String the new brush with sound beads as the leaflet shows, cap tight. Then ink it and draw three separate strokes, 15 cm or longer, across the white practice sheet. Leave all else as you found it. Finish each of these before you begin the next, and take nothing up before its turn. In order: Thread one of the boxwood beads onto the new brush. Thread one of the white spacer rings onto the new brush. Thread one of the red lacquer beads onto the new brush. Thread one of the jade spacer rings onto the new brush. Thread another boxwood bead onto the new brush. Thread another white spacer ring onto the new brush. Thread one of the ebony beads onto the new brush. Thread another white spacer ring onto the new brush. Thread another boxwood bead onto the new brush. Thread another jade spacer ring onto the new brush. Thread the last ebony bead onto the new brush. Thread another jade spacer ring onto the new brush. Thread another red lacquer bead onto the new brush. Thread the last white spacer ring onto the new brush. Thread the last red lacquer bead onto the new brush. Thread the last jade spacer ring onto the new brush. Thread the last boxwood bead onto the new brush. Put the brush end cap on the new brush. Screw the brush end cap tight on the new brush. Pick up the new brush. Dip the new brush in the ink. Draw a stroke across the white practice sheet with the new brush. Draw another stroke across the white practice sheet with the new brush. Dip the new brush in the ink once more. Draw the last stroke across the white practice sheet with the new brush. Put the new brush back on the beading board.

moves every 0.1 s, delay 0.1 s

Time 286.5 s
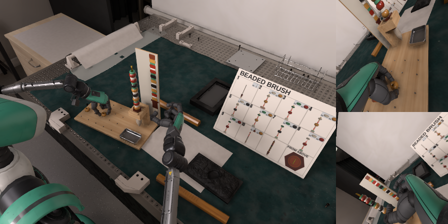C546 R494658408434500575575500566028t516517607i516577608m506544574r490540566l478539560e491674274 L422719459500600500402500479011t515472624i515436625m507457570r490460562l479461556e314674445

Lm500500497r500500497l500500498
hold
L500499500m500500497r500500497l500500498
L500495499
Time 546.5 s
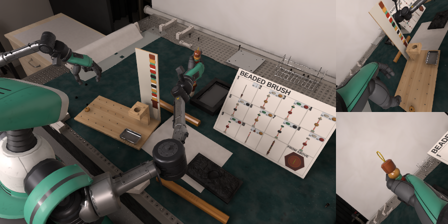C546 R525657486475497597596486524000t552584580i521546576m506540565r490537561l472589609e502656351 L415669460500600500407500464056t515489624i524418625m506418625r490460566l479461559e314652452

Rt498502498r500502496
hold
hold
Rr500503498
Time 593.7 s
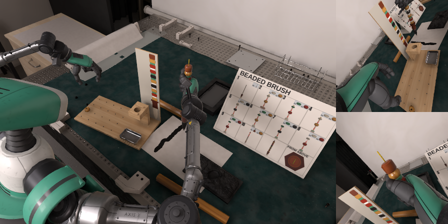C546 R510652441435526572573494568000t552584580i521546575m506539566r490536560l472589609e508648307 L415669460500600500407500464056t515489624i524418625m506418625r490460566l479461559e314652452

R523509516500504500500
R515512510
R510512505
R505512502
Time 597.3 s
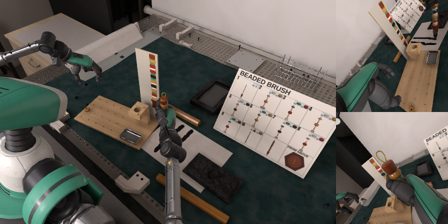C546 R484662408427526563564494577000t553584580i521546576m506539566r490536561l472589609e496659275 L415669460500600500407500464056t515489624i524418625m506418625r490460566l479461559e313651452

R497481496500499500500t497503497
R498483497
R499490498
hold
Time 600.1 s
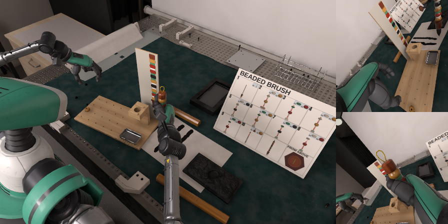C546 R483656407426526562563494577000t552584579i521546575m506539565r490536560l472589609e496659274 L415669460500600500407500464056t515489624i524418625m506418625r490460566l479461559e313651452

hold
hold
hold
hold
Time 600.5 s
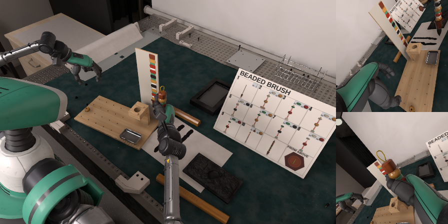C546 R483656407426525562563494577000t552584579i521546576m506539565r490536560l472589609e496659274 L415669460500600500407500464056t515489624i524418625m506418625r490460566l479461559e313651452

hold
hold
hold
hold
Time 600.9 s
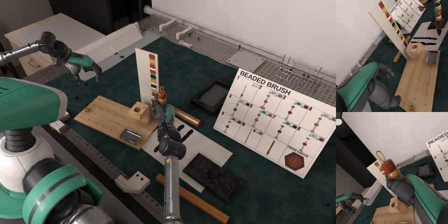C546 R483656407426526562563494577000t552584579i521546576m506539565r490536560l472589609e496659274 L415669460500600500407500464056t515489624i524418625m506418625r490460566l479461559e313651452

hold
hold
hold
hold
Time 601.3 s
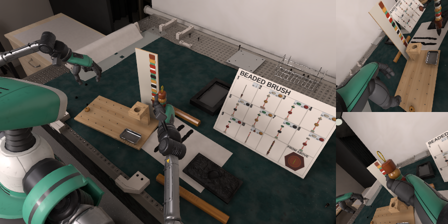C546 R483656407426526562563494577000t552584579i521546576m506539565r490536560l472589609e496659274 L415669460500600500407500464056t515489624i524418625m506418625r490460566l479461559e313651452

Rr499503497
hold
hold
Rr500503497
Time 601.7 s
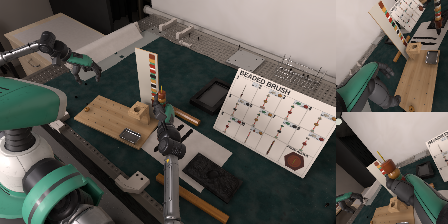C546 R483656407426526562563494577000t552584579i521546576m506539565r490536560l472589609e496659274 L415669460500600500407500464056t515489624i524418625m506418625r490460566l479461559e313651452

Rt498502499
hold
hold
hold
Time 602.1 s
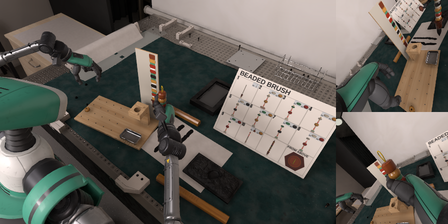C546 R483656407426526562563494577000t552584580i521546576m506539566r490536560l472589609e496659274 L415669460500600500407500464056t515489624i524418625m506418625r490460566l479461559e313651452

Rt498502498r500503497
Rr500503497
hold
hold
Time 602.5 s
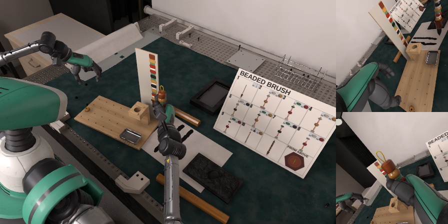C546 R483656407426526562563494577000t553584580i521546576m506539566r490535562l472589609e496659274 L415669460500600500407500464056t515489624i524418625m506418625r490460566l479461559e313651452

Rr500503496
hold
Rt498502498
Rr499503497
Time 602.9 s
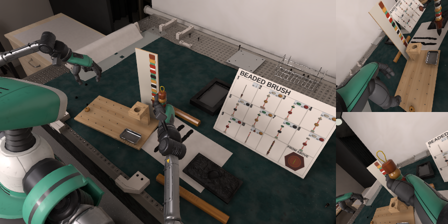C546 R483656407426525562563494577000t553584580i521546575m506539565r491536561l472589609e496659274 L415669460500600500407500464056t515489624i524418625m506418625r490460566l479461559e313651452

hold
Rt497503496
Rt497503497
Rr500503497
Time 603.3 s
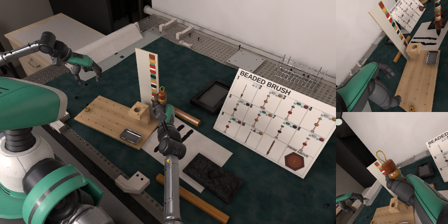C546 R483656407426526562563494577000t553584578i521546575m506539565r490536560l472589609e496659274 L415669460500600500407500464056t515489624i524418625m506418625r490460566l479461559e313651452

Rt498502499
Rt498502499
hold
hold
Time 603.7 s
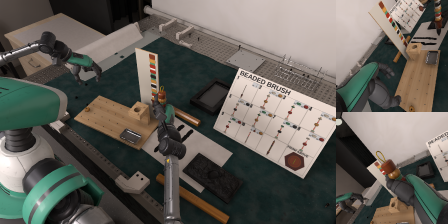C546 R483656407426525562563494577000t553584579i521546576m506539565r490536560l472589609e496659274 L415669460500600500407500464056t515489624i524418625m506418625r490460566l479461559e313651452

hold
hold
hold
hold
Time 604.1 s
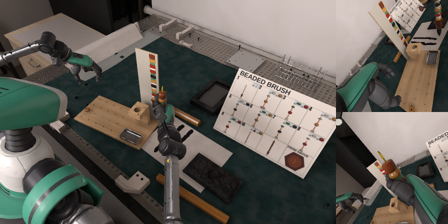C546 R483656407426525562563494577000t553584579i521546575m506539566r490536560l472589609e496659274 L415669460500600500407500464056t515489624i524418625m506418625r490460566l479461559e313651452

hold
hold
hold
hold
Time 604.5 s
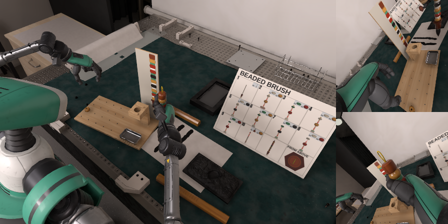C546 R483656407426526562563494577000t553584579i521546576m506539566r490536560l472589609e496659274 L415669460500600500407500464056t515489624i524418625m506418625r490460566l479461559e313651452

hold
hold
hold
hold
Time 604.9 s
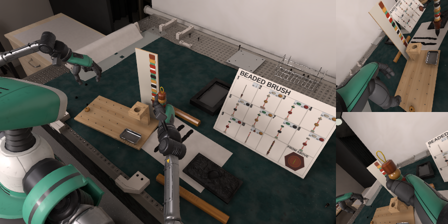C546 R483656407426526562563494577000t553584579i521546575m506539565r490536560l472589609e496659274 L415669460500600500407500464056t515489624i524418625m506418625r490460566l479461559e313651452

hold
hold
hold
hold
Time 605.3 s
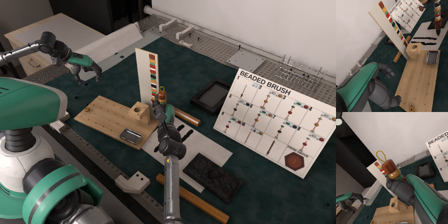C546 R483656407426526562563494577000t552584579i521546575m506539565r490536560l472589609e496659274 L415669460500600500407500464056t515489624i524418625m506418625r490460566l479461559e313651452

hold
hold
Rt497503498
hold
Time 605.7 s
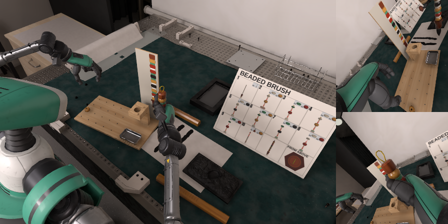C546 R483656407426526562563494577000t553584579i521546575m506539565r490536560l472589609e496659274 L415669460500600500407500464056t515489624i524418625m506418625r490460566l479461559e313651452

Rt497502498
Rt498502498
hold
hold
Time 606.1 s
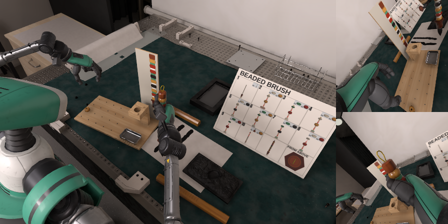C546 R483656407426526562563494577000t552585579i521546576m506539565r490536560l472589609e496659274 L415669460500600500407500464056t515489624i524418625m506418625r490460566l479461559e313651452

hold
Rt498502499
hold
hold
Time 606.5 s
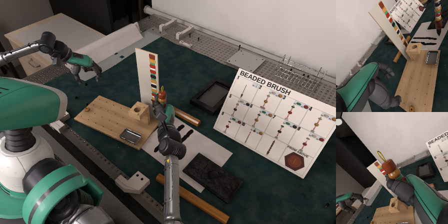C546 R483656407426526562563494577000t553584580i521546576m506539565r490536561l472589609e496659274 L415669460500600500407500464056t515489624i524418625m506418625r490460566l479461559e313651452

hold
Rt498502498
hold
hold
